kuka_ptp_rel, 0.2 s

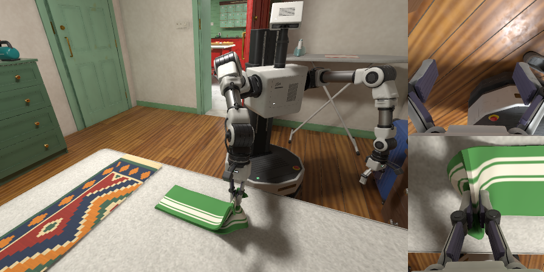R joints 127 35 71 -32 -42 36, 636 -567 623, 18 -12 -98, -70 -71 -4, 7. L joints 107 0 90 0 -17 0, 563 248 407, 0 0 -100, 0 -100 0, 96. Torso joints 325. Camera 1101 -828 1122, -85 29 -45, 33 94 -3

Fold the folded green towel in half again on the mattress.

R: PTP_REL {A1 4.34, A2 4.78, A3 1.62, A4 -0.55, A5 -1.18, A6 -3.61}
R: GRIP(6.6)
L: PTP_REL {A1 0.14, A2 -0.05, A3 0.22, A4 -0.10, A5 0.14, A6 0.14}
